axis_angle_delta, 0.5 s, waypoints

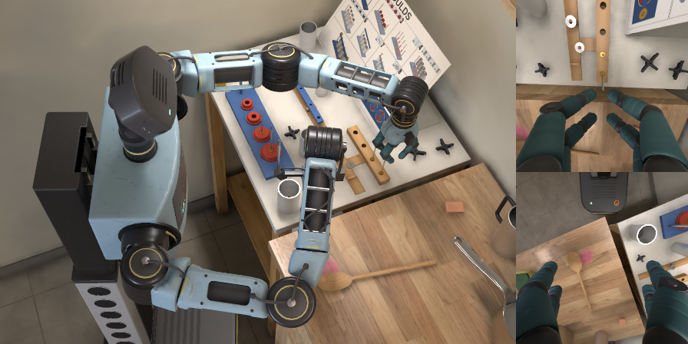R 411 -19 251, 0 0 -100, 0 100 0, 112, tips 19 -66 131, 19 66 131, -19 66 131, -19 -66 131. L 625 175 152, 0 1 -100, 92 39 1, 13, tips 18 14 131, 19 -15 132, -19 -15 131, -19 14 131. Base. Camera 271 -752 1550, 1 53 -85, 100 -1 0

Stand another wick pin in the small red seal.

right position: 0.0 0.0 0.0; rotation: 0.09 -1.00 0.01 0.1
left position: 0.2 -0.1 -8.1; gripper: 1.4
base: 0.0 0.0 0.0
